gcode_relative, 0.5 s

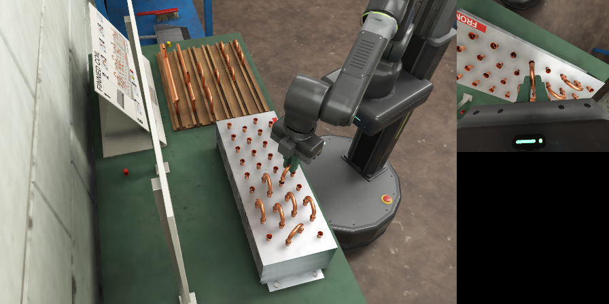R 582 166 176, 0 0 -100, -16 99 0, 9. Base. Camera 1034 532 926, -37 -50 -78, -81 58 1

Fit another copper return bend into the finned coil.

G91 G1 X0.1 Y-2.3 Z0.1 A0.0 B0.0 C0.0 S0.0
